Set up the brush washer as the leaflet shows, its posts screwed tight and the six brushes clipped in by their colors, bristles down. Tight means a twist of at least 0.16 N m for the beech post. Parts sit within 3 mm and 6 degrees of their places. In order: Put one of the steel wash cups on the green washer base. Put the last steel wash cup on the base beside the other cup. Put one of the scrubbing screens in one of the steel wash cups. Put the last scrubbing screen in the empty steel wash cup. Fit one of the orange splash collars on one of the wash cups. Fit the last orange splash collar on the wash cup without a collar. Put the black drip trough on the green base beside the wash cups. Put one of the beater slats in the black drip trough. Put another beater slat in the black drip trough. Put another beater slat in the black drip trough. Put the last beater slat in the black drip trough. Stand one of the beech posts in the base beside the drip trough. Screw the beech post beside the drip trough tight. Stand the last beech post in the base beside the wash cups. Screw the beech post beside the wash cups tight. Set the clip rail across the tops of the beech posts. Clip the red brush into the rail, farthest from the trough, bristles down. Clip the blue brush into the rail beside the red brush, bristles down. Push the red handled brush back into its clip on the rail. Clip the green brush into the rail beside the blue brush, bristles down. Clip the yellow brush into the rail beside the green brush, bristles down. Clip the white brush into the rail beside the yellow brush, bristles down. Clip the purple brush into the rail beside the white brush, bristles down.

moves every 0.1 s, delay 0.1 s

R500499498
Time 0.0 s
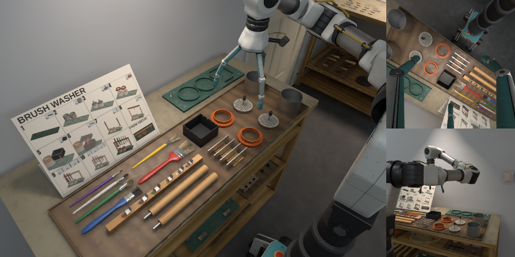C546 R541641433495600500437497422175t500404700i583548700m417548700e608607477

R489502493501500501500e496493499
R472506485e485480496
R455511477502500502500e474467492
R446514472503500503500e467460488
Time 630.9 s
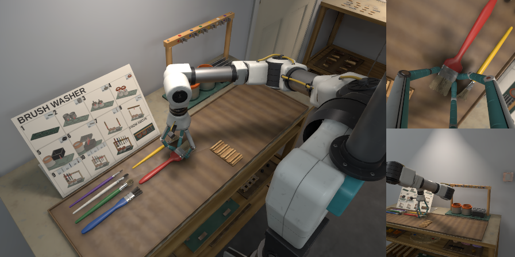C546 R491710424501600505427497569039t500464699i509518695m488518695e574640450

Rt500525495i496482497m505484497
hold
Rt500525495i497482497m504484497
hold
Ri498482497m503484497
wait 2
R500494500500501501500
R499489501i499481497m503484497
R497482506499502504500
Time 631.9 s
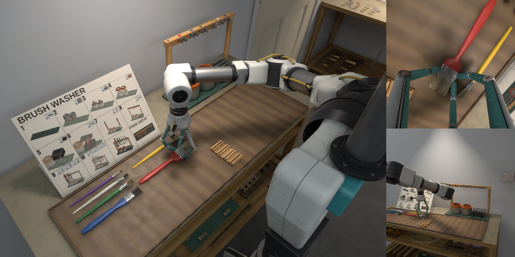C546 R491709424500600504428497569039t500462699i510517696m488516696e574640450

R495478510498503506500
R494473516497505510500
R494471520496507513500t500527494i498481497m503483497
R492470522495508517500
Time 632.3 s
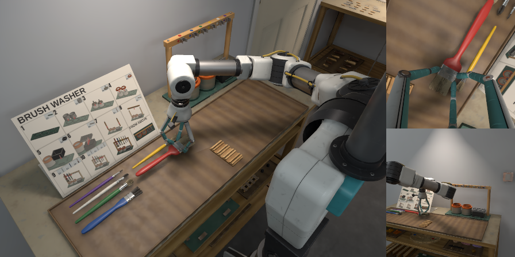C546 R489703427493600502431494572039t500462699i510516696m488516696e577638451

R491472523495508519500
R492474523495508520500
R493476524495508520500
R494478525495507521500m501483497
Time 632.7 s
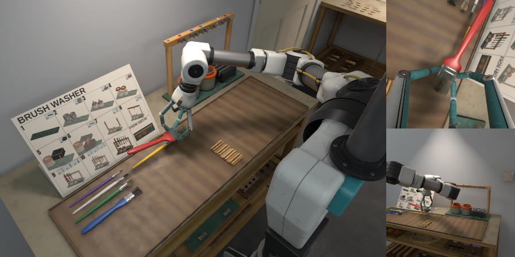C546 R485694434473596498440485578039t500462699i511516696m488516696e588636453

R494480525496507521500
R495482524497507522500
R496485523497507521500i499480497m501482497
R497488522498507521500
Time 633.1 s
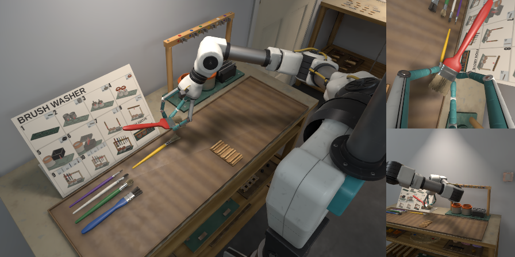C546 R481688442452588496451476584038t500462699i510516696m488516696e602637453

R497491521499508521500
R497493521500508522500
R498494520500509522500
R499496521501509521500
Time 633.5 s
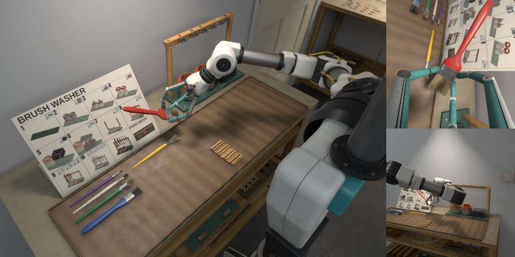C546 R479685450433574500464468588038t500461700i511516696m488515696e614638450

R500497521502510520500
R499498521503511520500
R499498520503512520500i500480497
R500498520503513519500
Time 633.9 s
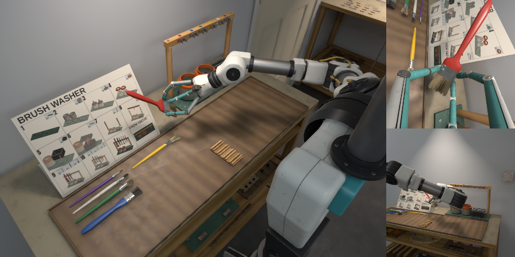C546 R477683458419557509482460590038t500461700i511516696m488515696e624640446

R500496519502513518500
R501492519501514518500
R502487519500514518500
R506482519499514518500t500529493i500480497m501482497
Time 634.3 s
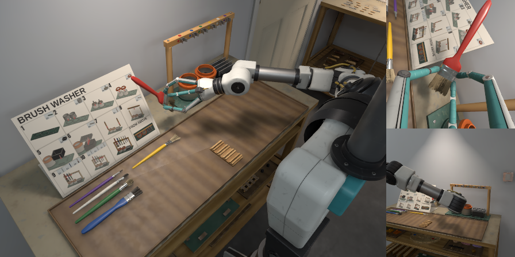C546 R477681465411540523504458591038t500461700i511515696m488515696e629644443

R510479520499514517500
R514476521497515517500
R517475523496516516500
R521476524495516516500
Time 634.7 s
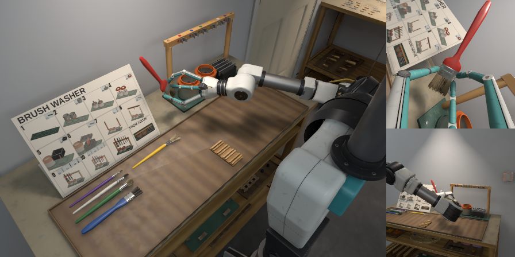C546 R479674473410524535525463589038t500461700i511515696m488515696e633654434

R524478526495516515500i501480497m500482497
R527480527494517514500
R528481528493517513500
R529485530493517513500
